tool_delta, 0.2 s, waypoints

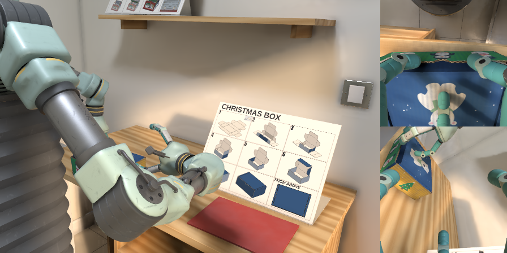R -91 359 874, -58 10 81, 67 -51 54, 122, tips 0 -69 147, 60 34 146, -60 34 146. L -313 446 1007, -5 99 -9, -100 -5 6, 67, tips 0 43 147, 36 -21 146, -35 -20 147. Base. Camera 540, 1 31 95, 100 -3 0

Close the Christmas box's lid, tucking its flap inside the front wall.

R500501499500500500502t500500500i500500500m500500500 L494512460500500500505t500504500i504498500m496497500 B500500500
